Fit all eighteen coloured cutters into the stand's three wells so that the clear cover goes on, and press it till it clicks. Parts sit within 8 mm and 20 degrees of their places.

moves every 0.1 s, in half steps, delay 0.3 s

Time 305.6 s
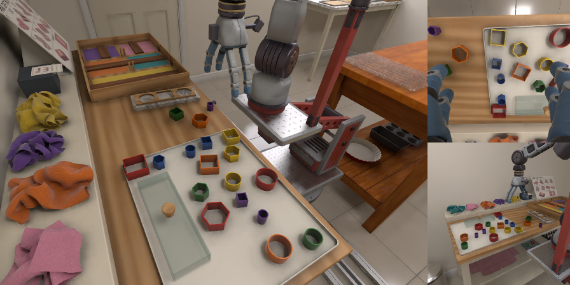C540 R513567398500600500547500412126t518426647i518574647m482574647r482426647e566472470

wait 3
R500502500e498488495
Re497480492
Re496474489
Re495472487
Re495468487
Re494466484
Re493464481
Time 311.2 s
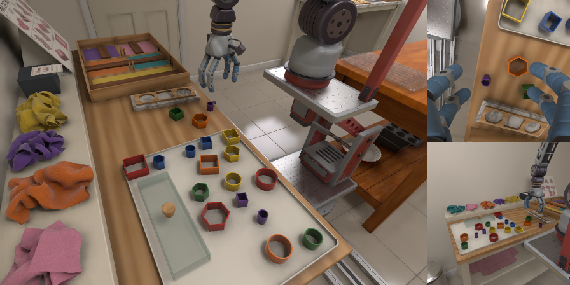C540 R508588433501600499423500437083t518447647i518546647m482546647r482453647e552442444

R491524529502520501500t500508500i500489500m500489500r500511500
Rt500509500i500495500m500495500r500505500
R499500502t500510500i500496500m500496500r500504500
R500500500t500511500
Rt500507498i500488497m500488497r500513497
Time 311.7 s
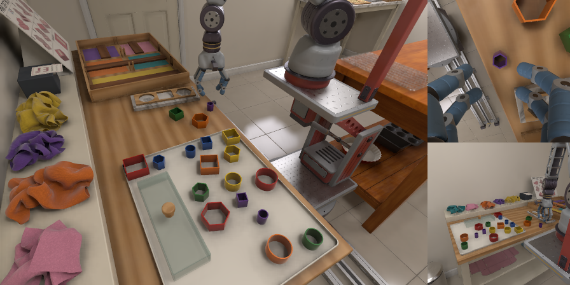C540 R503606454501600499402501482053t518461647i518530647m482530647r482470647e531453454

R500504500t500501500i500499500m500499500r500501500
R499518502500506500500t500502499i500499499m500499499r500501499
R498538504500512500500t500501501i500505501m500505501r500495501
R498552504500510500500
R499556502
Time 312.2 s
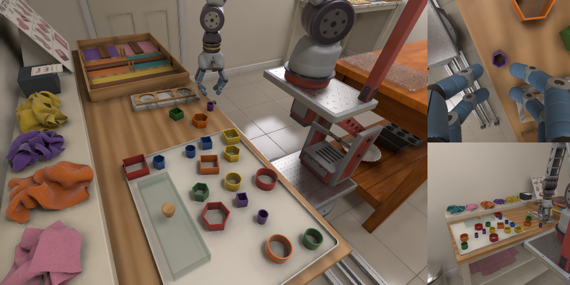C540 R503607454500600500402500482032t518473646i518521646m482521646r482479646e530453454

R500546500
R500530500t500502500i500498500m500498500r500502500
R500512500t500506500i500495500m500495500r500506500
R500504500t500509500i500491500m500491500r500509500
R500502500t500506500i500490500m500490500r500507500
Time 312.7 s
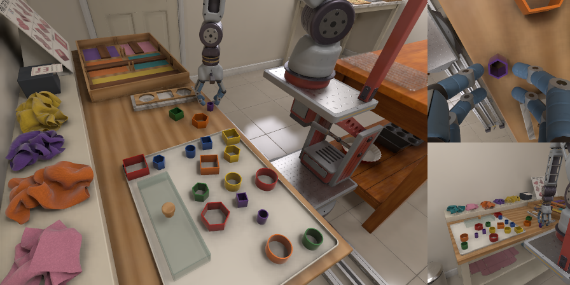C540 R502619454500600500401500488036t518474647i518525647m482525647r482475647e519463454

Rt500506500i500495500m500495500r500505500
Rt500502499i500498499m500499499r500501499
R500498500t500506498i500493497m500496498r500505498
R500484500t500509496i500488495m500491496r500510496
R500462500500502500500t500511496i500485495m500489496r500512496
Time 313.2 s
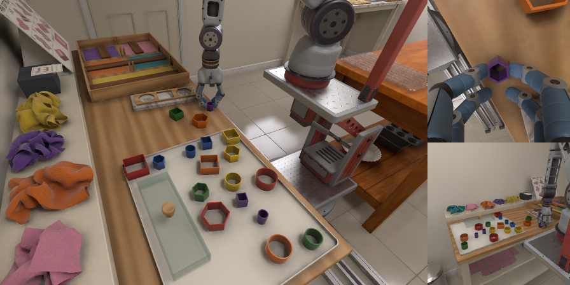C540 R502620454500600500401500488022t518481647i518519647m482516647r482483647e517464454

R496438505500508500500
R488424512500520500500i500485495
R471440524500544500500
R456466537500566500500
R444488545501582498500
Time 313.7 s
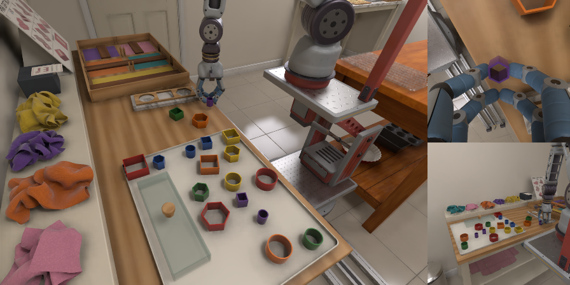C540 R502613455500600500400500490020t518483647i518519647m482507643r482494643e524458454

R441494550501592498500
R439502551500596500500
R441504552500594500500
R448520544502580501500
R460536534502562501500
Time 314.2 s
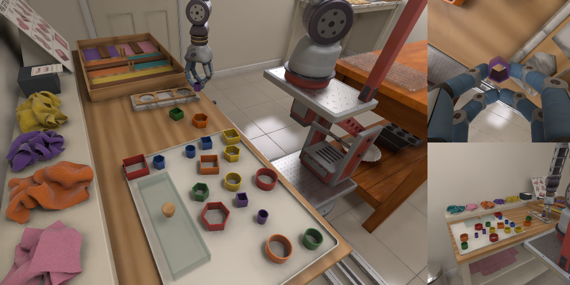C540 R490604464501600500413501549020t518483647i518519647m482507643r482494643e528455460

R476542518502538501500
R488536508500516500500
R496520503499504502500
hold
hold
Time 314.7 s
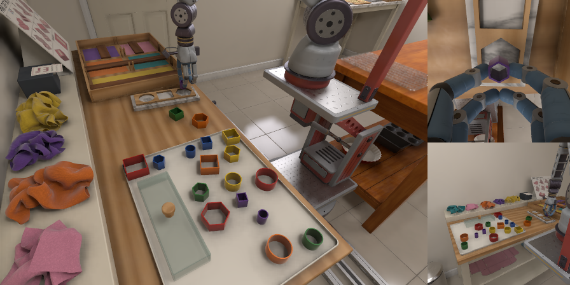C540 R479610474501600500460500592020t518483647i518519647m482507643r482494643e520463466

hold
R505510498
R508520497t500508497i500489496r500502499
R505518498t500503499i500496499m500499500r500501500
R503510499t500499500i500501500m500501500r500499500
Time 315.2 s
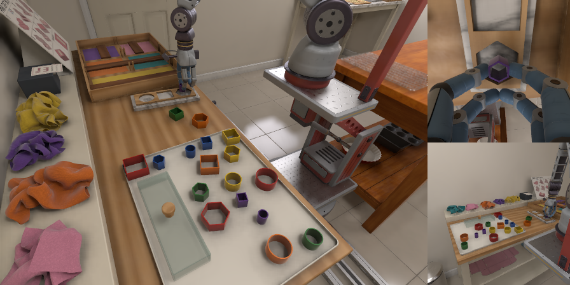C540 R478613475500600500462500592020t518483647i518519647m482507643r482494643e518465467

R502506501
Rt500499500i500501500m500501500r500499500
Rt500499500m500501500r500499500
R500498500t500497500i500503500m500503500r500497500
Rt500494500i500506500m500511502r500489502
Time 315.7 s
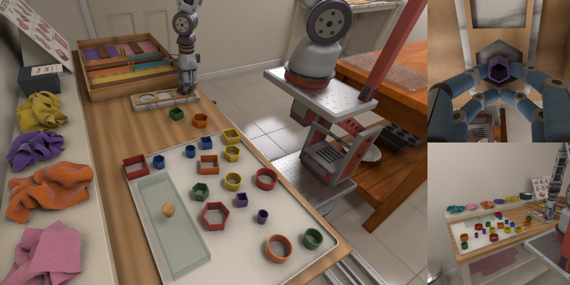C540 R479616474500600500462500592023t518481647i518520647m482508643r482493643e516467467

R500494500m500513503r500486503
R500482500i500503500m500512503r500487503
R501468498i500500499
R504460491500502500500i500499500m500504501r500496501
R509462476t500501500i500499500
R523476447501504498500
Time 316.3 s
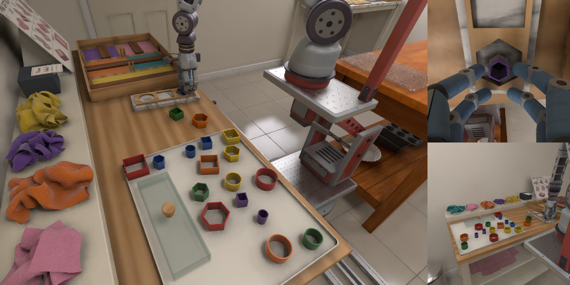C540 R479615475500600500462500592035t518475647i518526647m482519645r482482645e517465467

R534492419501506498500r500499500
R544502395500506500500
R550502382500506500500
R553500377500506500500
R553498377498506499500
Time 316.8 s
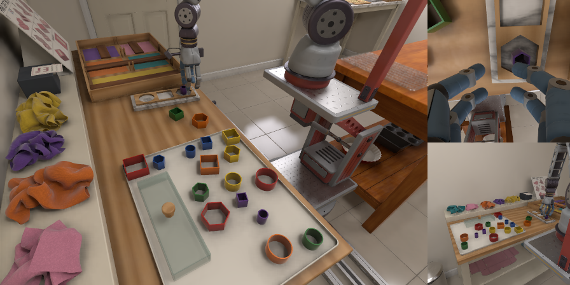C540 R484607464500600500464500593033t518476647i518525647m482524647r482476647e523459460

R554498379498508499500
R554500379498508499500
R554500379498506499500
R555500378498506499500
R553500377498508499500
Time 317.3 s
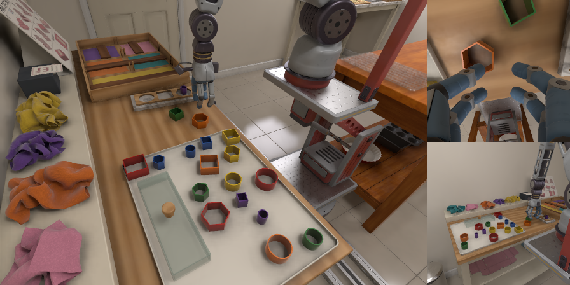C540 R497607432500600501470499595033t518476647i518525647m482524647r482476647e529456439

R553500377498508499500
R551500376498508499500
R551500376498506499500
R551500376498506499500
R551500376498508499500
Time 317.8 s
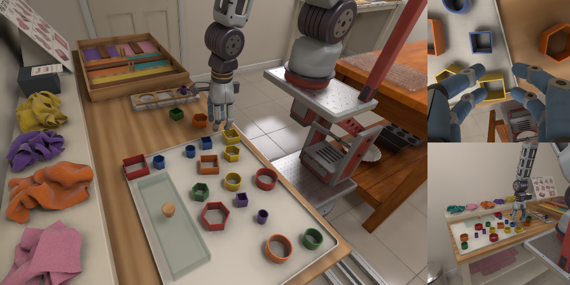C540 R512607400500600501476499597033t518476647i518525647m482524647r482476647e538456417

R551500376498508499500
R550502378500506500500
R550502378500506500500
R550502378498506499500
R550498384498508499500
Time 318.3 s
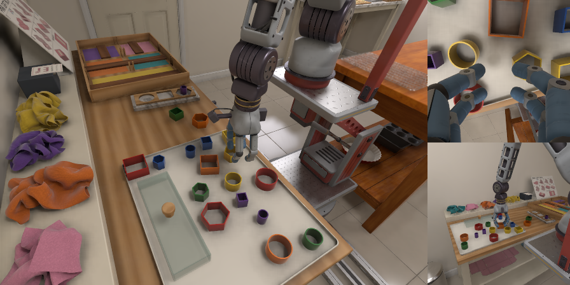C540 R526607367500600500483500598033t518476647i518525647m482524647r482476647e550459399

R547498394498506499500
R536502418498504499500
R523508447
R511506476498502499500
R503502493
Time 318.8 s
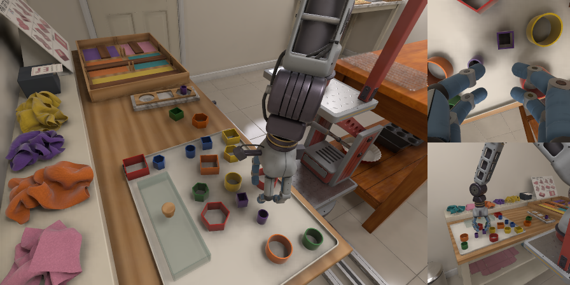C540 R539607337500600501489499599033t518476647i518525647m482524647r482476647e560466384

hold
hold
R500500500
hold
R498508499t500498500i500501500m500502500r500498500
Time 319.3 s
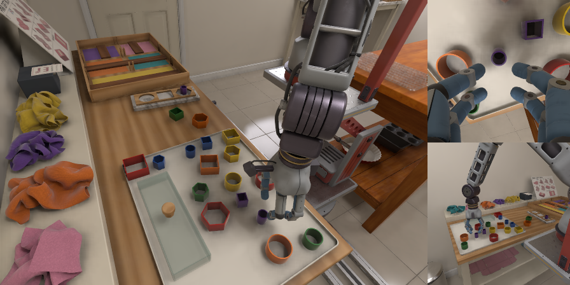C540 R542608329500600500490500599033t518476647i518525647m482524647r482476647e562469380

R496524500
R496538500r500499500
R497546501
R498540499
R500530500
R500516500t500504500i500496500m500496500r500504500
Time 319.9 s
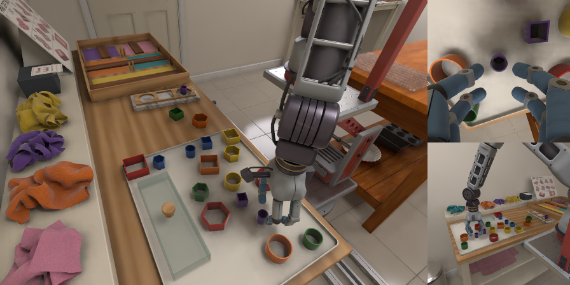C540 R541613329500600500490500599036t518474647i518526647m482526647r482474647e561471378

R500508500t500508500i500493500m500493500r500507500
R500504500t500510500i500490500m500490500r500510500
Rt500502499i500497499m500498499r500503499
Rt500505498i500493498m500493498r500507498
Rt500507497i500489496m500491497r500509497
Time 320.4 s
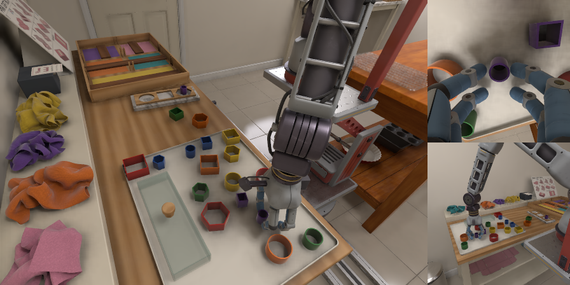C540 R541620329500600500490500599026t518479647i518521647m482521647r482478647e559476375

R500490500i500490497
R500474500t500507498i500490497
R497450505
R492428512
R476428533500498500500
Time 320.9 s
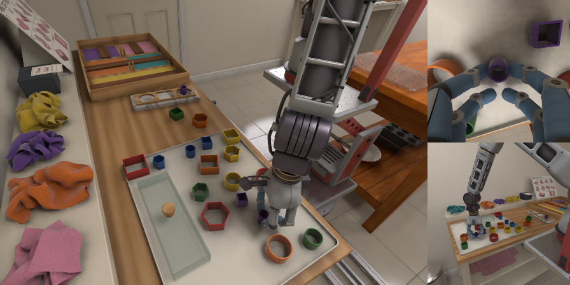C540 R541618329500600500490500599021t518482646i518518646m482511644r482490644e559476375

R455452559500496500500
R434478584502494501500
R424492597502494501500
R421498604500494500500
R422500607500494500500
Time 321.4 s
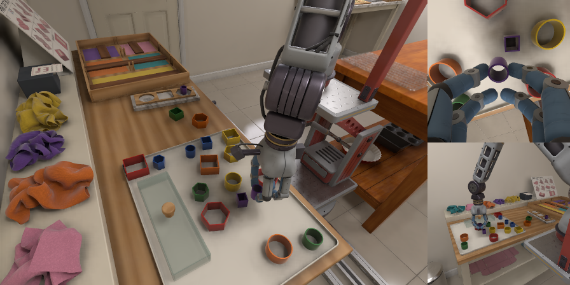C540 R534604339500600500488500599021t518482646i518518646m482509644r482491644e559464386

R422498607502494501500
R422500607502494501500
R420502606502494501500
R418502605500494500500
R418502605500494500500
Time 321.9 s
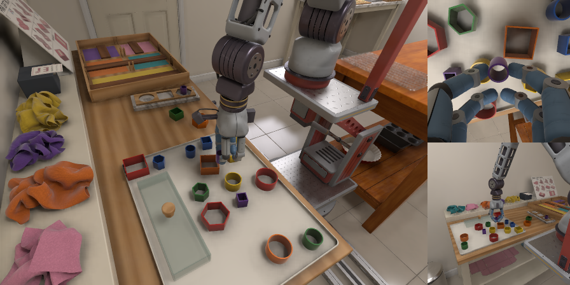C540 R513603366500600500482500598021t518482646i518518646m482509644r482491644e547459401

R420500606502492501500
R421498604502492501500
R420498606502494501500
R420500606501494503500
R422500605502494501500
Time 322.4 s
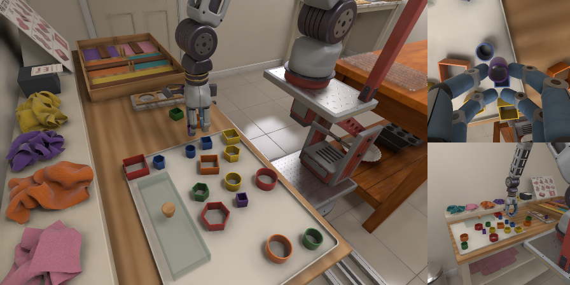C540 R492604394501600500476501597021t518482646i518518646m482509644r482491644e533459417

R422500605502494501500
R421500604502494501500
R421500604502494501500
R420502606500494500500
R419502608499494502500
